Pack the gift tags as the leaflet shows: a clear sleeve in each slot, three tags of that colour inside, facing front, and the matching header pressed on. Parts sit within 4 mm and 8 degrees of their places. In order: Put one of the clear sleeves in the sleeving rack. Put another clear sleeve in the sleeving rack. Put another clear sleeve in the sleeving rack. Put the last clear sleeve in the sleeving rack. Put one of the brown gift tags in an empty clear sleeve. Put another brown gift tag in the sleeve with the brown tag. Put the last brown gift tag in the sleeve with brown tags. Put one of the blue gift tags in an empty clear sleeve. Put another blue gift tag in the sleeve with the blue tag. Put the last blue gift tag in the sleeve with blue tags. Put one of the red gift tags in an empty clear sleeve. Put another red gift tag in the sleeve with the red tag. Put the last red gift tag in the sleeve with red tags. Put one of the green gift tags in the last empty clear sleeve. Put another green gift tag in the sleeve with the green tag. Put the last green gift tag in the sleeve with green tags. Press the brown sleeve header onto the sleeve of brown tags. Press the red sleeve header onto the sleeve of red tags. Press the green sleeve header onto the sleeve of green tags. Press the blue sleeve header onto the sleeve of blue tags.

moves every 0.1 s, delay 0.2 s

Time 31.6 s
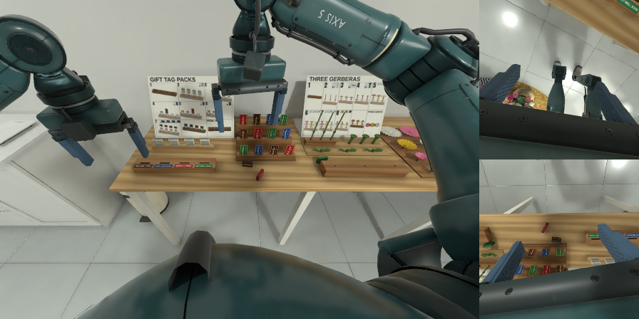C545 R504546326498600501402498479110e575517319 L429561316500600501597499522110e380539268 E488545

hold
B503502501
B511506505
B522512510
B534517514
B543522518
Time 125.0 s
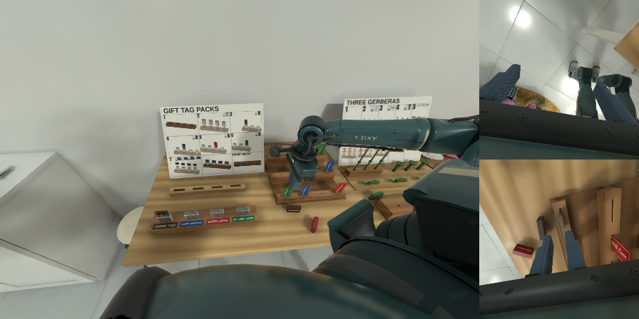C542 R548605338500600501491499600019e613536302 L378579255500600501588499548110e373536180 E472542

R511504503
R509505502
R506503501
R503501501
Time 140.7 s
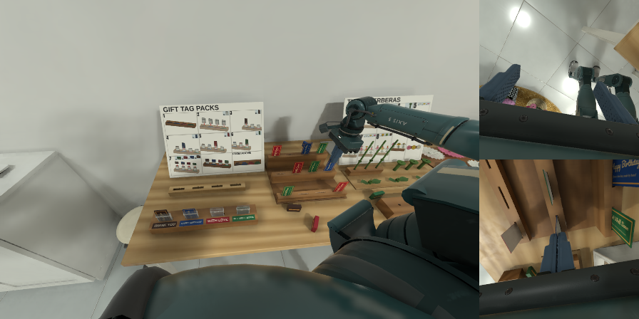C542 R592602366501600502491498600000e617538295 L378577255500600501588499548110e373536181 E472542

R492462494
R490464493
R476477490
R461491485
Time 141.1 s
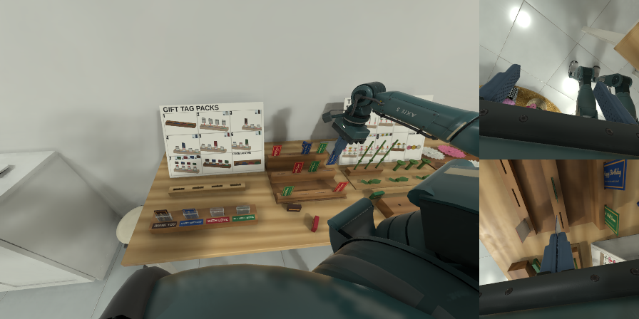C542 R590590364501600502491498600000e618538293 L378577255500600501588499548110e373536181 E472542

R453499482
R452500481
R452501482
R452501482
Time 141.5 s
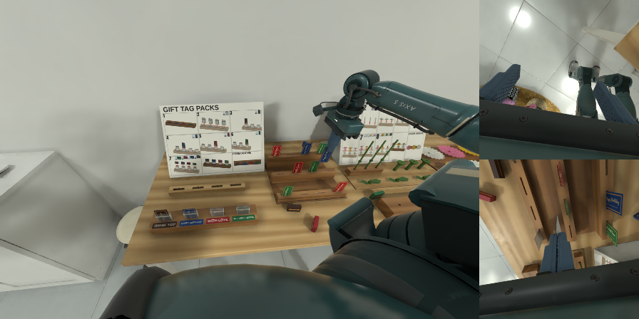C542 R576584359501600502491498600000e617537295 L378578255500600501588499548110e373536181 E472542

R453502482
R453502482
R453501481e483489523 Le500501500
R452499481
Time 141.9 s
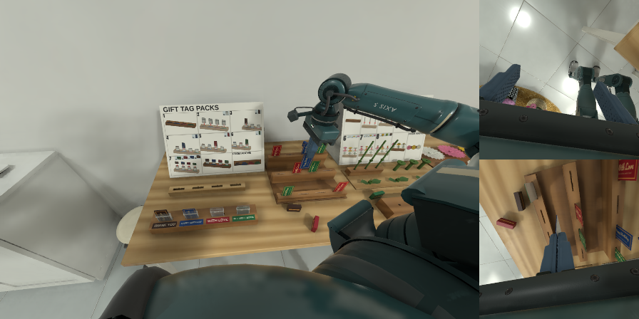C542 R556584351501600502491498600000e613535301 L378577255500600501588499548110e373536181 E472542

R451498482
R451500482
R451501484e468486528
R452501484 Le500499500
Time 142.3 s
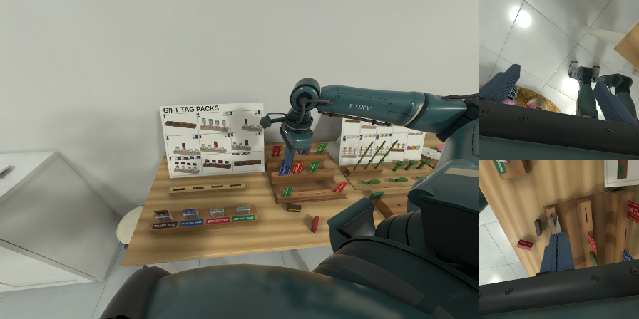C542 R536585343501600502491498600000e604531312 L378578255500600501588500548110e373536181 E472542

R452501482
R451502481
R450503481501500501500
R449502482
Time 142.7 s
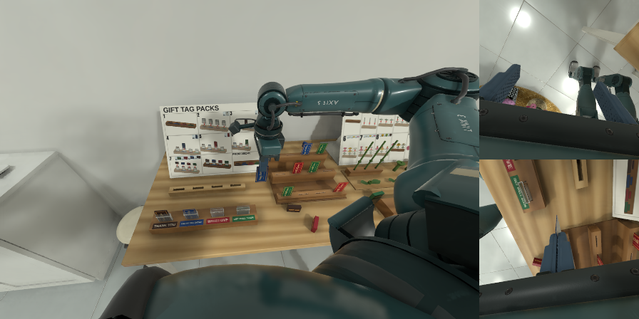C542 R515585336501600502491498600000e589525324 L378578255500600501588499548110e373536181 E472542

R449502481
R449502481
R451502482501500500500
R451502482
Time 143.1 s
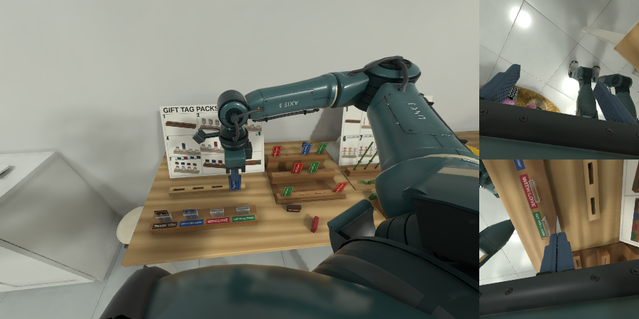C542 R494586328501600503491497600000e568522333 L378578255500600501588500548110e373536181 E472542

R450502482e446496500
R452503482
R465504488
R481506494
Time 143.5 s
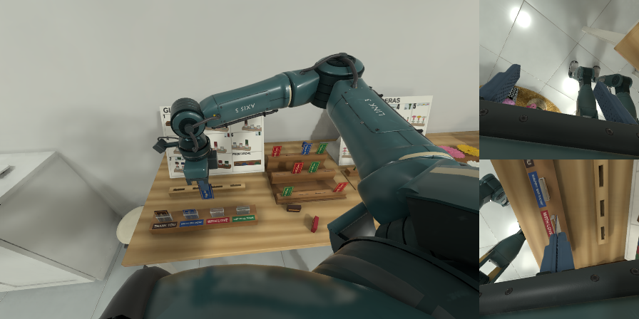C542 R473587320501600504491496600000e544521336 L378578255500600501588500548110e373536181 E472542

R490506497
R491505497
R494503498501500501500
hold
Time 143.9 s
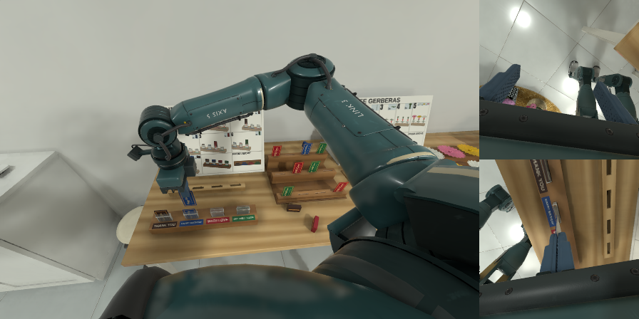C542 R462589316501600504491496600000e533522334 L378578255500600501588499548110e373536181 E472542

hold
hold
R500501500
R500503501
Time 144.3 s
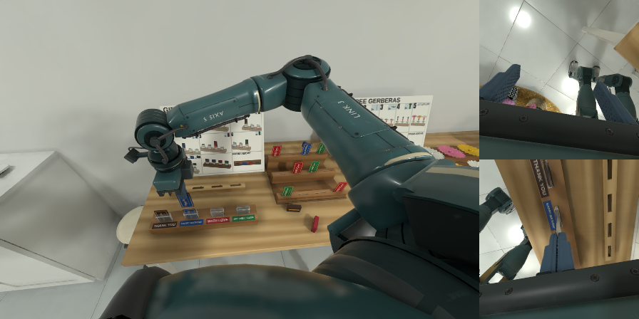C542 R461590316500600505491495600000e531522334 L378578255500600501588499548110e373536181 E472542

R500506501
R500508500
R500509500
R500509500
